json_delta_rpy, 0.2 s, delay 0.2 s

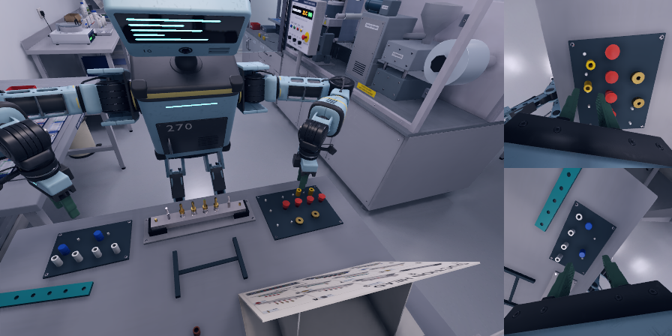R 411 -366 153, 1 0 -100, -73 -68 -1, 52. L 397 341 76, 0 0 -100, 95 -30 0, 32. Base. Camera 947 -57 657, -73 27 -63, 30 95 6

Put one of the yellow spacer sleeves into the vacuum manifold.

{"right": {"position": {"x": 0.1, "y": -0.9, "z": 0.1}}, "left": {"position": {"x": -0.2, "y": -0.1, "z": -0.4}}}
